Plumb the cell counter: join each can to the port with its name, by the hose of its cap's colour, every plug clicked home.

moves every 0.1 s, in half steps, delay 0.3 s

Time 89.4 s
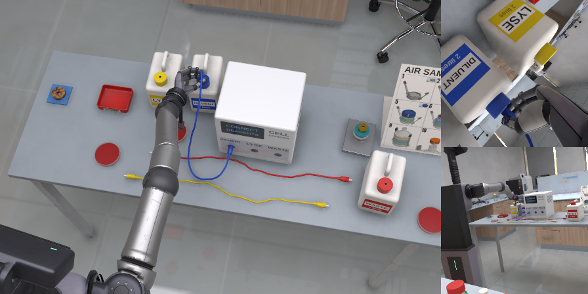C565 R464877485583527550446513583010t513526605i518549605m503548605r490543602e445830376

Rt500493499i500510500m500513500r499516501
Rt499491500i500510500r500511500
Rt499490500i500509500r500509500
Rt500495500i500504500
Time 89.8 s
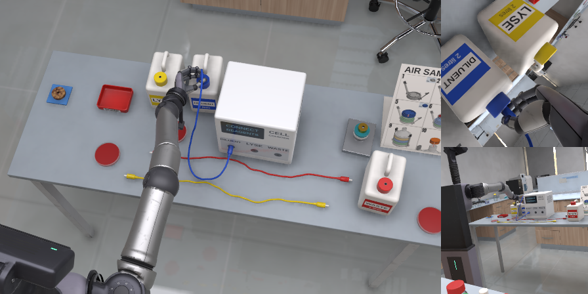C565 R465877485583527549446513583012t513526605i518552605m503551605r489549602e446829376

Ri500501500
R496498495
R479498487
R461496475e517474493
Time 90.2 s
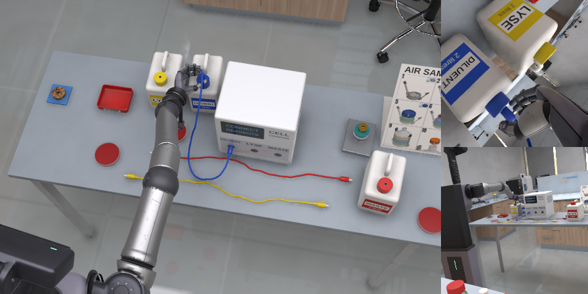C565 R465877485583527550446513583031t512518604i518561605m503561606r489560602e445829376

R441488464e515458494
R432482457e512452493
R438478461e506456493
R452484468
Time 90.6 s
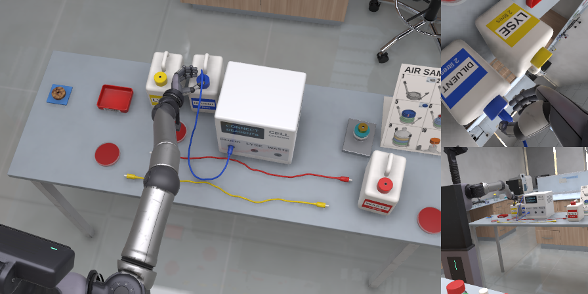C565 R461877483583527550446513583031t513518604i518561605m503561606r489561602e446827376

R472490481
hold
hold
hold
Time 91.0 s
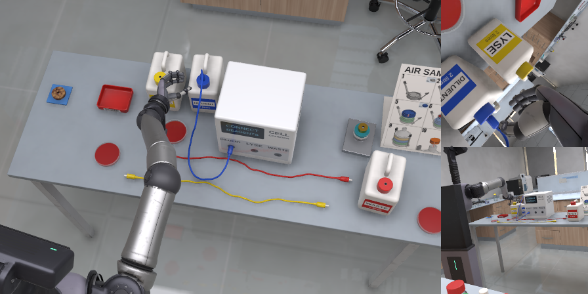C565 R451874477582527550446512583031t513518604i518561605m503561606r489561602e448820375

hold
hold
R497496497
R496496495
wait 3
R490502487499504509500
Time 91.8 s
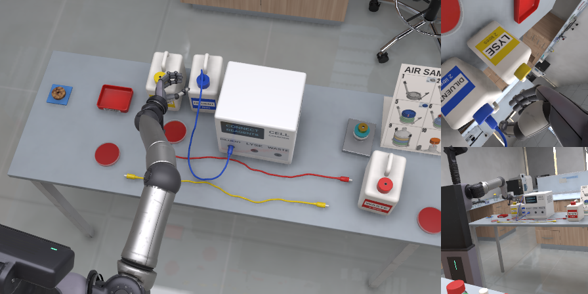C565 R451874476583527550446513583031t513518604i518561605m503561606r489561602e448819374

R482506477498508516500
R475512467499510522500
R471514462498512527500
R466520456496514532500
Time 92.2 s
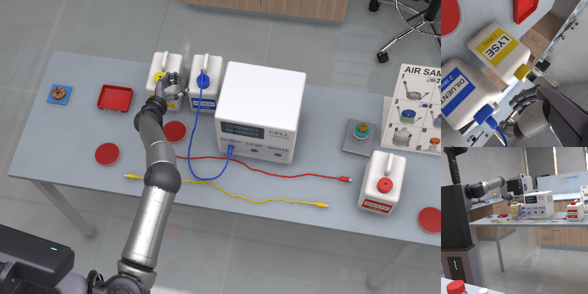C565 R450874475582529549446512584031t513518604i518561605m503561606r489561602e448819374

R462522451497518538500
R458522448496518541500
R457524446496520541500
R457524446496518541500
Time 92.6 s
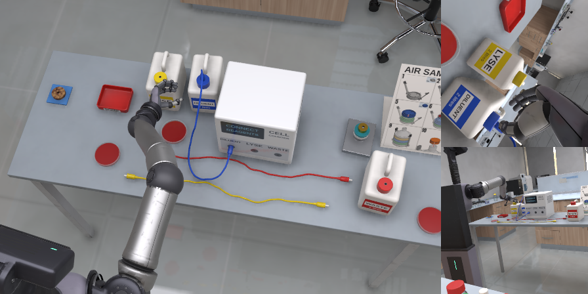C565 R445878469580543542451504587031t513518604i518561605m503561606r489561602e450817373

R459524446496520541500e523504492
R459524446497520543500
R460526443495520544500
R460526443495518544500
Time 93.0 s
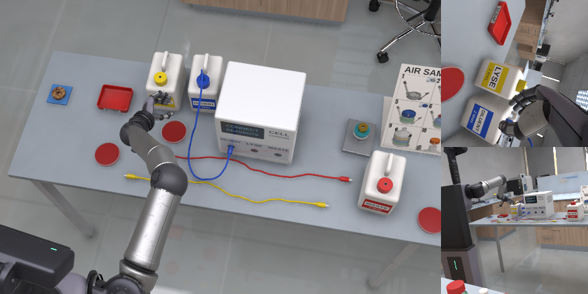C565 R438883460571563533461496592031t513518604i518561605m503561606r489561602e453815372

R460524443496518541500
R460524443496518541500
R460526441496520541500
R460526441496518541500
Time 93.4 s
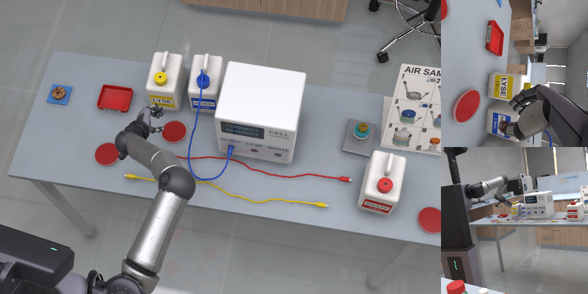C565 R431888450556580524474490596031t513518604i518561605m503561606r489561602e458816370

R460528443496518541500
R461528445496518541500e529526487
R461530445495520544500
R464528446495520544500
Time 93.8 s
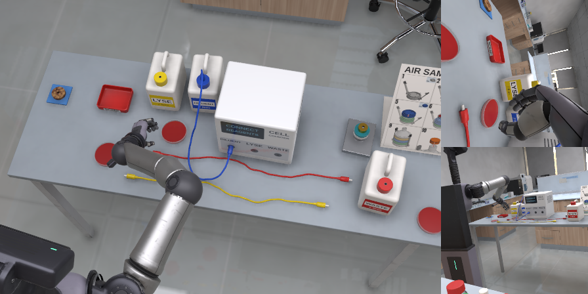C565 R424893440537591516487487598031t513518604i518561605m503561606r489561602e462818368

R464528446497518543500
R464528446496518541500
R463528449496516537500
R468524455496514532500
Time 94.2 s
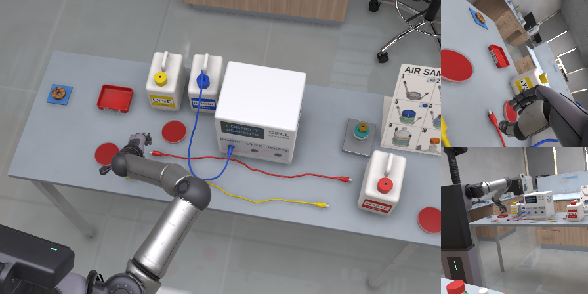C565 R418898431515598511502489599031t513518604i518561605m503561606r489561602e467822366

R475520463498512525500
R480516469499510522500
R485512474497508519500
R488508481497506514500
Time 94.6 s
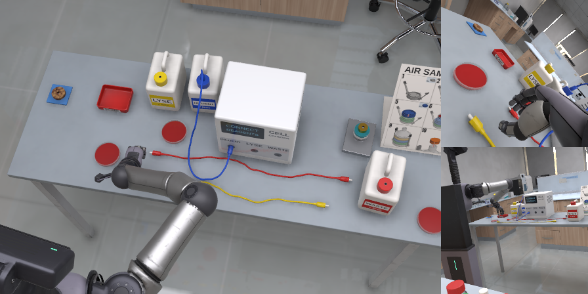C565 R411903423495600508513492599031t513518604i518561605m503561606r489561602e470826364

hold
hold
hold
hold
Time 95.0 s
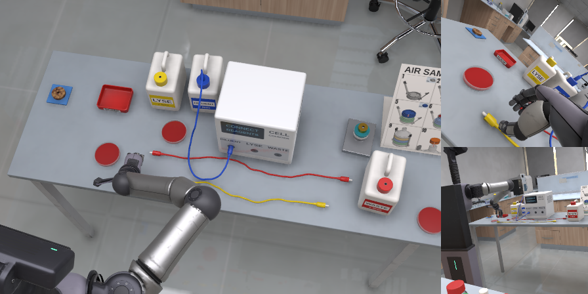C565 R409905419484599508519495598031t513518604i518561605m503561606r489561602e472829363

hold
R499500498
R499502498
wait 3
R494512501
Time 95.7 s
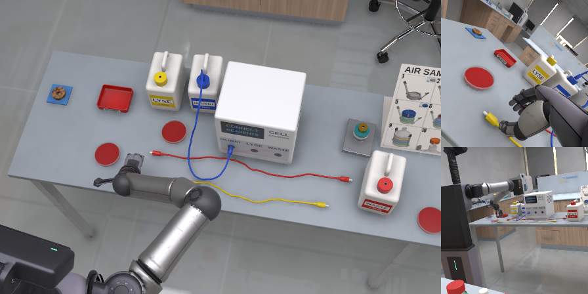C565 R409906419484598507519496598031t513518604i518561605m503561606r489561602e472829363

R489528500503498501500
R485546500e485532511
R484554498501496502500e484538509
R486552497501498502500
R492544497
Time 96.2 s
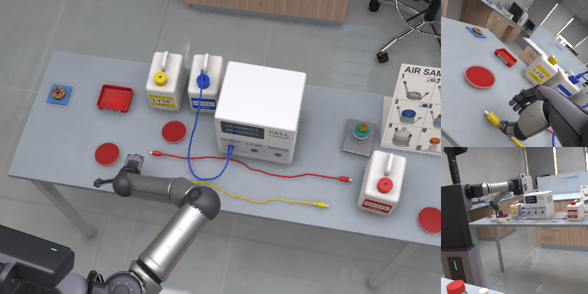C565 R408908419484598507519496598031t513518604i518561605m503561606r489561602e471830363

R497532497
R499522498
hold
hold
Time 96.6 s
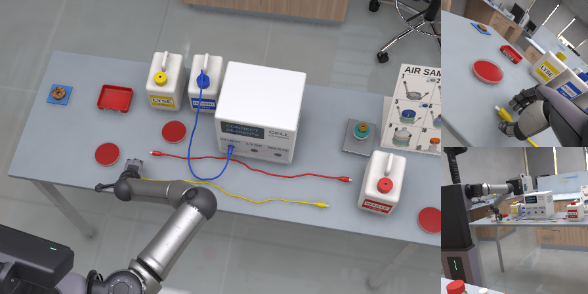C565 R407916419483598508517495598031t513518604i518561605m503561606r489561602e469836365

Rt500501500
Rt500504500i500496500m500496500r500495500
Rm500495500
Ri500496500m500495500r500495500
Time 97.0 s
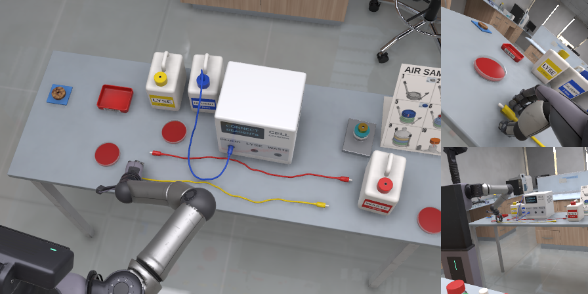C565 R407919419483598508517495598031t513518604i518561605m503561605r489561602e468837365

Rt500504500i500496500m500495500r500495500
R497502499i500496500m500495500r500495500
Rt499503500i500496500m500495500r500495500
R497500497t499503500i500496500m500495500r500494500
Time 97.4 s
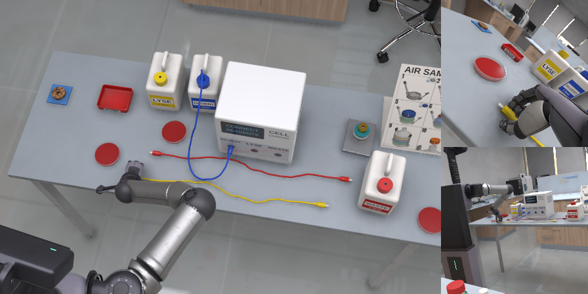C565 R407919419483598508517495598024t513520604i518557605m503557605r489556602e468837365

R497488497t500504500i500496500m500495500r500494500
R498474496i500496500m500495500r500494500
R499454498t500504500i500495500m500495500r500494500
R499442498t500499500i500495500m500500499
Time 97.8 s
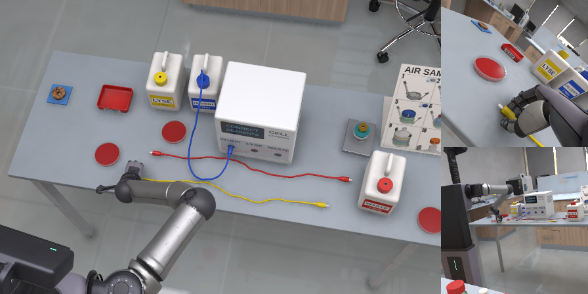C565 R406919419483598508517495598016t512524604i518552605m503551605r489550602e468837365

R497446499t500507498i500497499m500498499r500499500
R497458497t501516496i499492497m500495498r501499500
R497476499t502522493i499490496m500493498
hold
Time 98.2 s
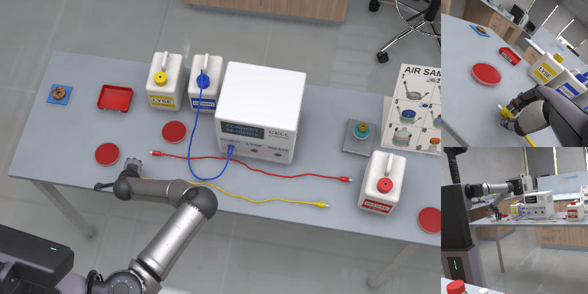C565 R407912419483598508518495598013t513523605i518549606m503549605r489544603e470834364

Ri499489496r500496498
R497498499m501493497
hold
hold
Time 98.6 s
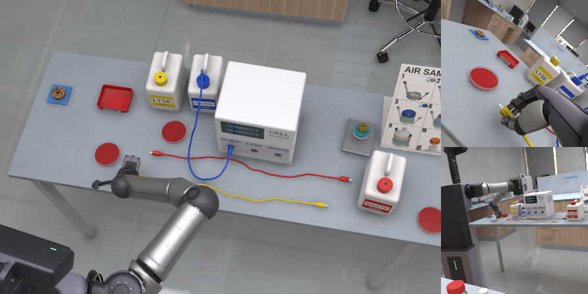C565 R406908419483598508517495598010t513526604i518549606m503548606r490544603e471831364

hold
R497514499e501514497
R497530499
R497546499
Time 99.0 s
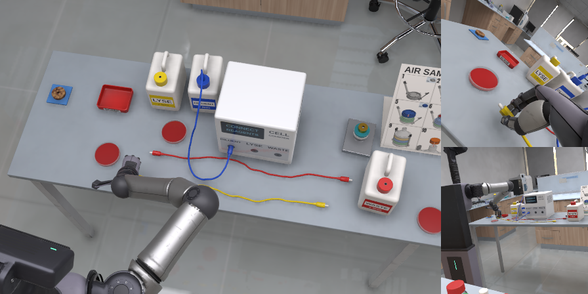C565 R406908419483598508518495598010t514526604i517549606m504548606r489542602e471831364

R497552497
R499548498
R497536499t501520493m500493497r501498499
R500520500t500514495i500493497m500497498r500502500
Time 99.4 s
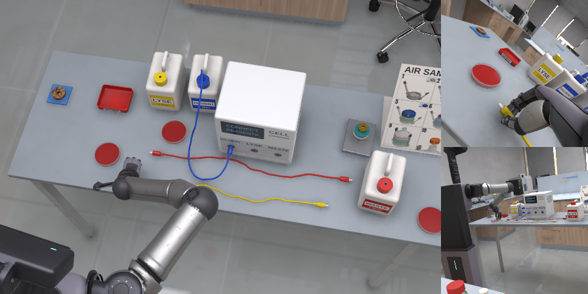C565 R406913419483598508518495598010t514526604i517549606m504548606r489542602e470834364

Rt499504498i500501499m500504499r500506500
Rt499497500i501507500m500508500r500513501
Rt499495500i500507500m500509500r501510500
Rt499495501i500506500m500507501r500508500
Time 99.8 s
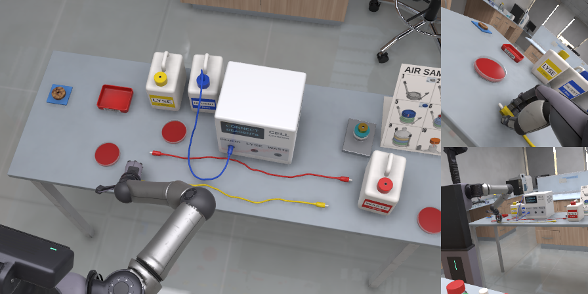C565 R406918419483598508517495598010t514526604i517550606m503548605r489543602e468837365

Ri500503500m500506501r500506500
Ri500501500
Rt499497500i500499500m500503500
R497504499
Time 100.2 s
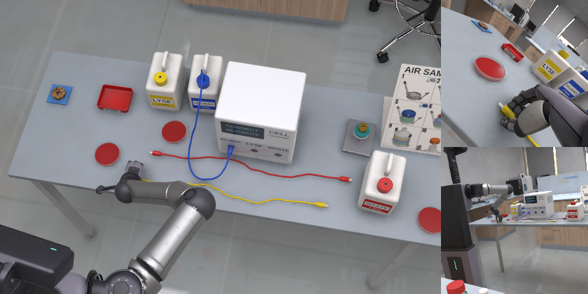C565 R406919419483598508518495598021t513523604i517557605m503556605r490554602e468837365

R497506499t499503500i500496500m500497500r500496500
Rt500504500i500495500m500496500r500495500
R497506499i500495500m500495500
R497504499t500504500i500494500m500495500r500495500
Rt500504500i500494500m500495500r500495500
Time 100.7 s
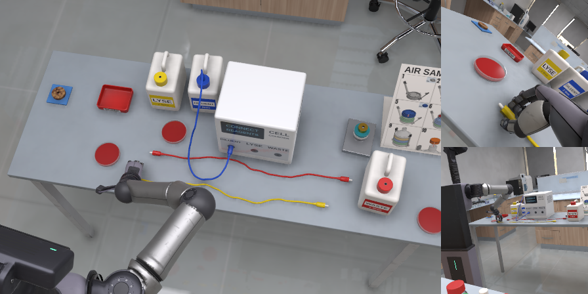C565 R406919419483598508518495598021t512523604i517555605m503558605r490556602e468837365

Rt500504500i500494500m500495500r500495500
R498500501t501500500i500500499m500495500r500495500
R498490501m500495500r500495500
R496476502t500502499i500499499m500499500r500495500
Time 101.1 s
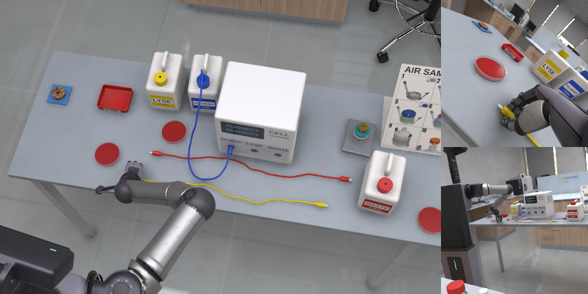C565 R406919419483598508517495598014t512525605i518550606m503552605r489550602e468837365

R496458502t500510497i500492498m500500499
R498444501t501518495i500488497m500499498
R499448498t502521493i499486496m500496498e514474492
R499458498t502518494i499488496r501497499e513482490
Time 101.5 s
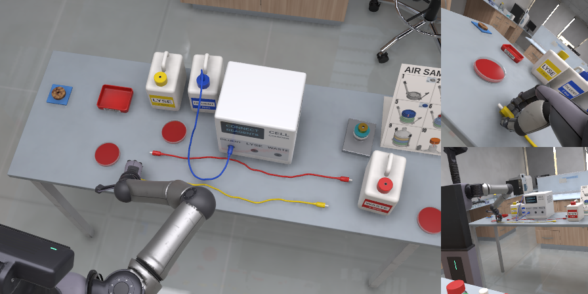C565 R406917419483598508518495598013t513524605i518550605m503549606r489544602e468836365

R497474499t501514496i499490497m500497499
hold
Rt501515496
Ri499489496m500497499
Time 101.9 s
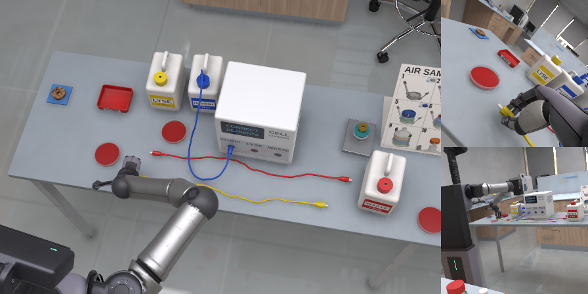C565 R406909419483598508517495598010t513526604i518549606m503549605r490544603e470832364

hold
hold
hold
hold
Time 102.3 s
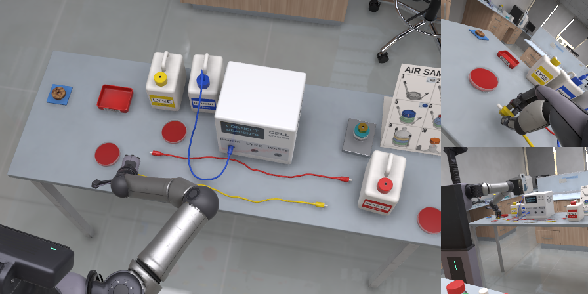C565 R406908419483598508517495598010t513526605i519549606m503549605r490544603e471831364

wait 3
R497514497
R497528497
R497544497
R497548497
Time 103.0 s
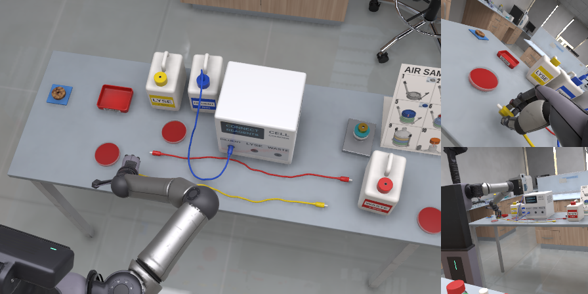C565 R406908419483598508518495598010t513526605i519549606m503549605r490544603e471831364

R497544497
R497534499t501516495m501496499
R499520498t501511496i499493497m501499499r500501499
Rt500503499i499502499m500504500r500506500
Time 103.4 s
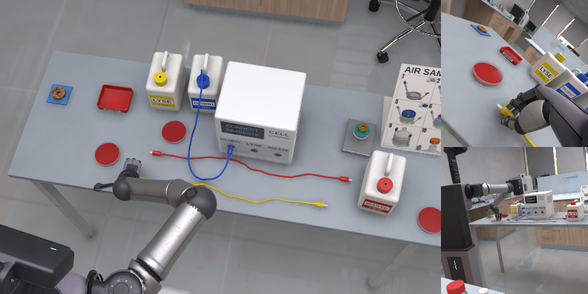C565 R406915419483598508517495598010t513526605i519549606m503549605r490544603e469835365

Rt500497499i500508500m500508500r499515501
Rt500496500i500508500r500511500
Ri499507499m500505500r500505499
Ri499503499r500504499
